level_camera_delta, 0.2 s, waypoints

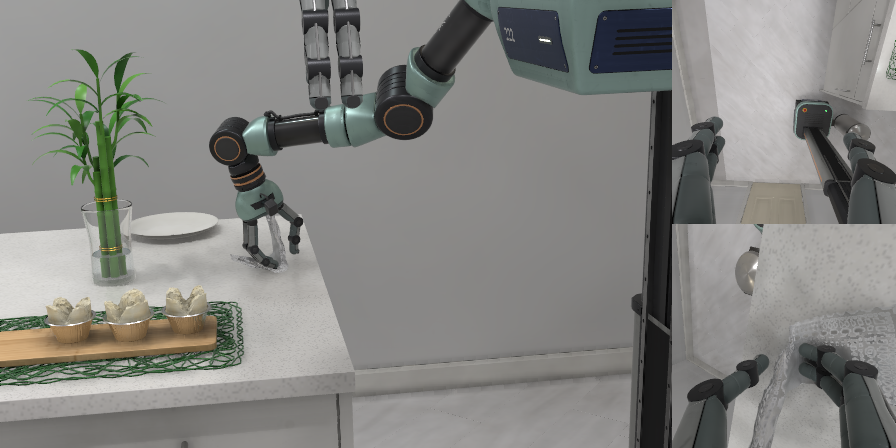R -120 481 1653, 31 94 15, -84 35 -42, 32, tips 0 -25 146, 12 24 146, -12 24 146. L -12 72 739, 0 100 0, -12 0 99, 126, tips 0 75 145, 12 -74 147, -12 -74 147. Camera 1415, -1 25 97, 100 4 0

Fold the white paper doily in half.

R502501501498500502511t500497500i500509502m500510502 L499500501500500500500
